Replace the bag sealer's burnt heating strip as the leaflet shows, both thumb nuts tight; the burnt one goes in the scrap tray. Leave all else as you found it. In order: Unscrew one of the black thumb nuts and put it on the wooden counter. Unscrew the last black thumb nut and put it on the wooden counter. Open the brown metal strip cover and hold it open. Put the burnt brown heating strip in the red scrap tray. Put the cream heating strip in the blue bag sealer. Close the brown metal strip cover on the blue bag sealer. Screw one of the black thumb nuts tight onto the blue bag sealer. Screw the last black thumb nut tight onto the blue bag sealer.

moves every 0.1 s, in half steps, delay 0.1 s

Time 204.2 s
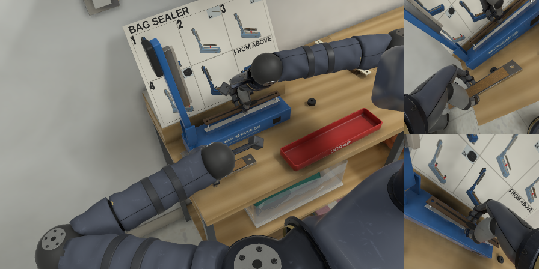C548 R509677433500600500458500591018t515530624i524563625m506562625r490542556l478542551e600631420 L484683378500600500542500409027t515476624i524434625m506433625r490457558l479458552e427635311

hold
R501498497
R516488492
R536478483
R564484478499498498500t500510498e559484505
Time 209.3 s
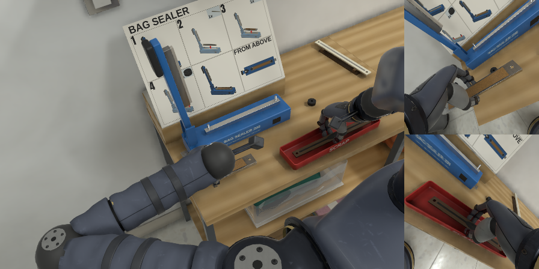C548 R570695414503600495455505589020t515529624i524566625m506562624r490542556l478542551e660637402 L484683378500600500542500409027t515476624i524434625m506433625r490457558l479458552e427635311

Rt499493501i500499500
Rt499492501m500507502
R500494500t499491501m500508502
R499482498498498501500t498491501
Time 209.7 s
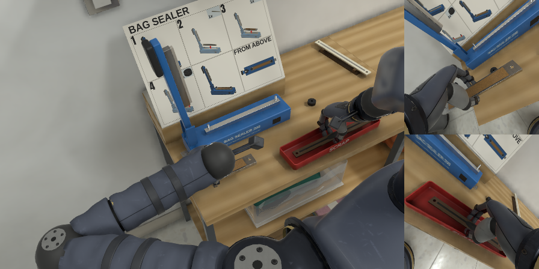C548 R569695414503600495455505589021t515529624i524566625m506563624r490542556l478542551e660637402 L484683378500600500542500409027t515476624i524434625m506433625r490457558l479458552e427635311

R499462498t498489501i500502500m501509502
R499444498i500501500
R505434513500508500500t500498500i500504500m500503500r500498503l500499501
R514436535499518498500t501503500i500504500m500500499r500498506l501498505
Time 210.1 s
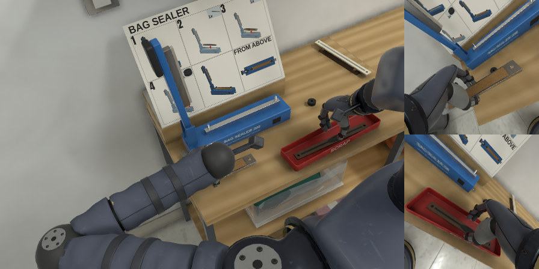C548 R569686414503600495455506589037t514518625i524567625m506572626r490542556l478542551e661633402 L484683378500600500542500409027t515476624i524434625m506433625r490457558l479458552e427635311

R520454557499526498500r500499505l500498504
R522480569502532499500i500503500r500500503l501498506
R523496572502534499500r500500502
R523502572502536499500i500501500r500500502l501499504
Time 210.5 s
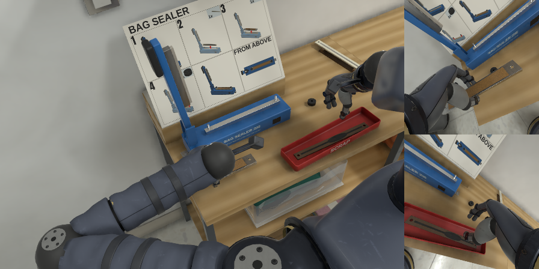C548 R573678424502600495472506596035t514521625i524571625m506572625r490541561l478540555e661631402 L484683378500600500542500409027t515476624i524434625m506433625r490457558l479458552e427635311

R524502574502536499500r500500502e488496508
R526502576502536499500r500500502e488496508
R526502576502536499500r500500502e489496510
R524502574504536499500r500500502
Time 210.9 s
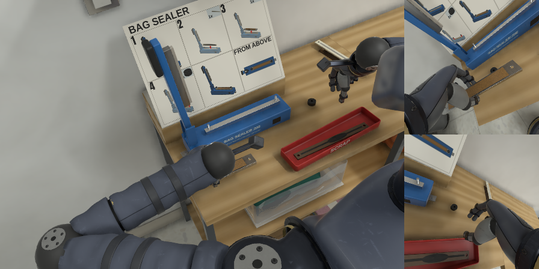C548 R580678443501600495502505600035t514522625i524572625m506572625r490541564l479539559e658630404 L484683378500600500542500409027t515476624i524434625m506433625r490457558l479458552e427635311

R522498575504536499500
R522500575502536499500
R524502574502536499500t501499500i500501500m500501500
R526502576504536499500
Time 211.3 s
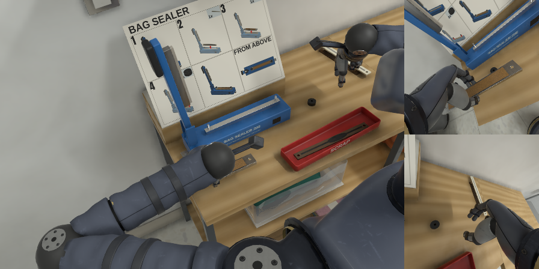C548 R585679459500600496529504596035t514522625i524572625m506572625r490541565l479539559e652631408 L484683378500600500542500409027t515476624i524434625m506433625r490457558l479458552e427636311

R526502576504536499500
R526502576502536499500
R524500574502536499500
R526500574504536499500
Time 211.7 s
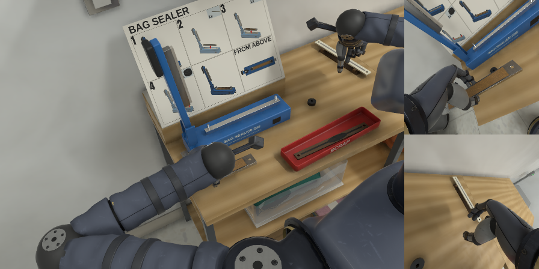C548 R591679476500600497554503584037t515521625i524573625m506573625r490541566l479539559e644632413 L484683378500600500542500409027t515476624i524434625m506433625r490457558l479458552e427636311

R526500574504536499500
R526502574504536499500e443494520
R524504574504534499500
R522504575504532499500
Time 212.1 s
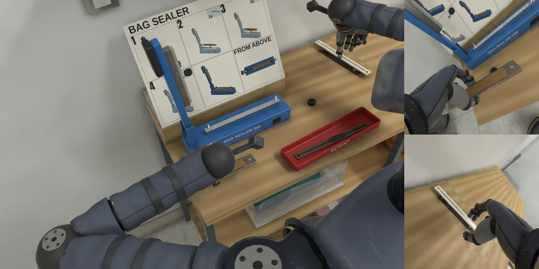C548 R597679492500600498575501566037t515521625i524573625m506573625r490541566l479539559e631631417 L484683378500600500542500409027t515476624i524434625m506433625r490457558l479458552e427635311

R517516562502528499500
R510534541502520499500
R505540521502510499500
R503534508502504499500
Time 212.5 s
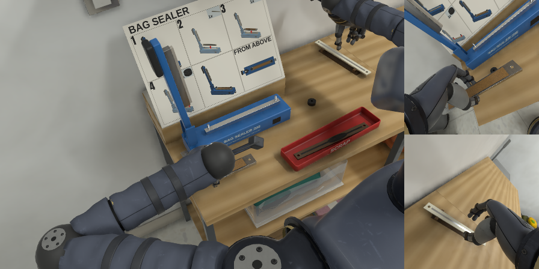C548 R600685504500600499586501551037t515521625i524573625m506573625r490541566l479539559e617634420 L484683378500600500542500409027t515476624i524434625m506433625r490457558l479458552e427635311

R503520501
R501510502
hold
hold
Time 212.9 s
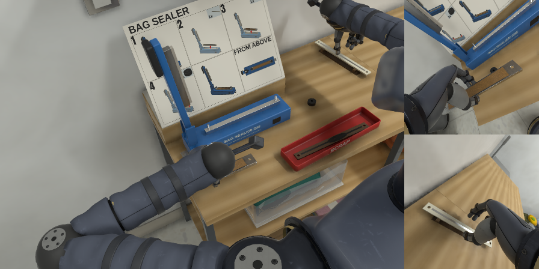C548 R601689504500600499586501550037t515521625i524573625m506573625r490541566l479539559e616635420 L484683378500600500542500409027t515476624i524434625m506433625r490457558l479458552e427635311

hold
hold
R497510497t500501500i500499500m500499500
R494520496500498500500t500502500i500497500m500498500
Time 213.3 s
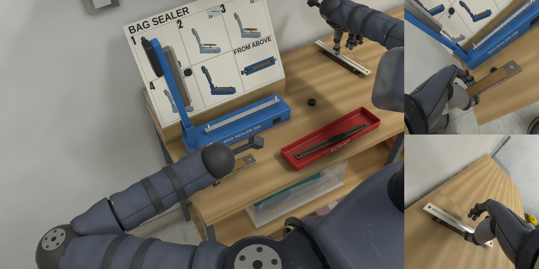C548 R600689504500600499586500550037t515521625i524573625m506573625r490541566l479539559e616635420 L484683378500600500542500409027t515476624i524434625m506433625r490457558l479458552e427635311

R495524498t500506499i500498500
R499522498t500503500i500497500m500497500
R499518498t500505499i500499500
R499514498t500499500i500501500m500499500
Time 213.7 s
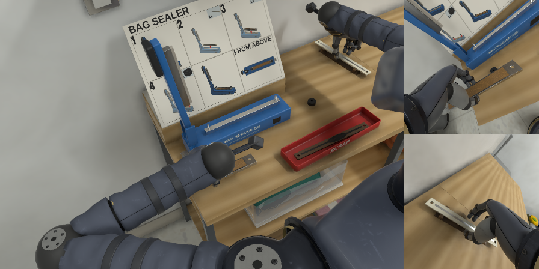C548 R600694504500600499586500551030t515525624i524570625m506570625r490541566l479539559e616638420 L484683378500600500542500409027t515476624i524434625m506433625r490457558l479458552e427635311

R499508498i500499500
Ri500499500
Ri500499500
Rt500504500i500497500m500496500
Rt500505500i500495500m500495500
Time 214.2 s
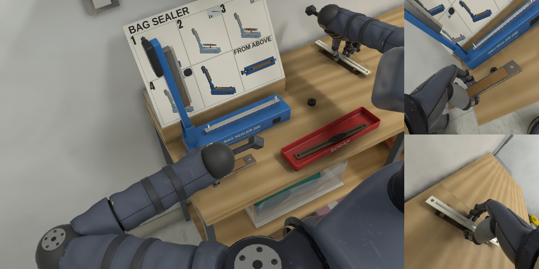C548 R599695504500600499586500551030t515524624i524569625m506569625r490541566l479539559e616638419 L484683378500600500542500409027t515476624i524434625m506433625r490457558l479458552e427635311

Rm500495500
Rt500504500i500495500m500495500
Rt500504500i500495500m500495500
Rt500499500i500495500m500497500
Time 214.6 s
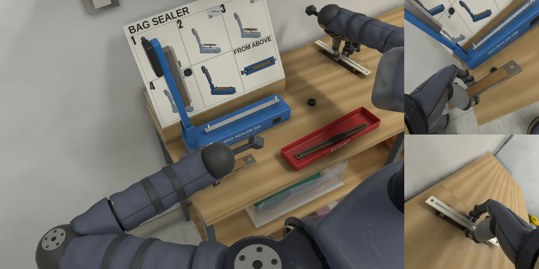C548 R599695504500600499586500551020t515529624i524564625m506564626r490541566l479539559e616638419 L484683378500600500542500409027t515476624i524434625m506433625r490457558l479458552e427635311

R500500500t500503499i500499499m500499499
Rt500507498i499499499m500498498r500500498l500501498
Rt501509498r500500497l501500497
Ri499497499m500497499
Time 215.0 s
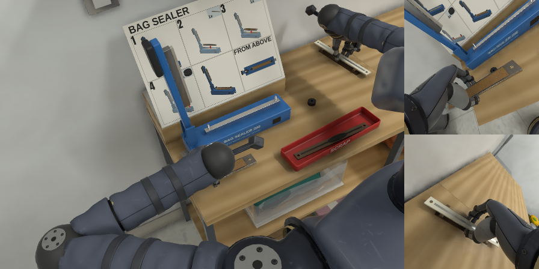C548 R600695504500600499586500551019t515529624i524563625m506563625r490541565l479539558e616638419 L484683378500600500542500409027t515476624i524434625m506433625r490457558l479458552e427635311

Rm500496499r500500497l501500497
Ri500496499r500500497
hold
R500496500r500501498l500501498
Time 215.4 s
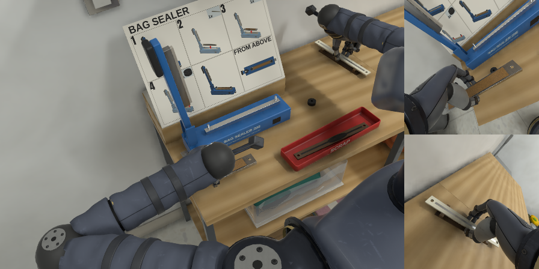C548 R600696504500600499586500551019t516530624i524563625m507563625r490541561l479539555e616638419 L484683378500600500542500409027t515476624i524434625m506433625r490457558l479458552e427635311

R500486500
R500470500
R500444500r499501498l500501499
R499426496500498500500e515462501
